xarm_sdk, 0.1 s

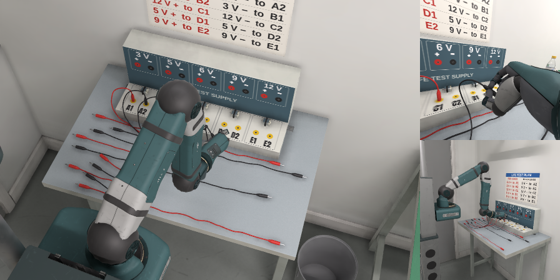R 565 -58 122, 65 28 -70, 67 -65 36, 0, tips 18 37 105, 19 56 107, 7 45 63. Base. Camera -316 -374 1517, 52 20 -83, 36 -93 0
arm.set_servo_cartesian([565.4, -58.2, 121.9, 152.9, -38.0, 63.0])
arm.set_gripper_position(0)
arm.move_thumb(17.6, 37.0, 105.2)
arm.move_index(18.9, 56.3, 107.4)
arm.move_middle(6.7, 44.7, 62.8)
base.move(0.0, 0.0, 0.0)

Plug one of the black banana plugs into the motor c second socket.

arm.set_servo_cartesian([568.2, -28.9, 128.8, 151.3, -47.4, 64.6])
arm.move_thumb(19.2, 50.1, 98.1)
arm.move_index(21.5, 42.4, 97.5)
arm.move_middle(6.7, 43.9, 63.3)
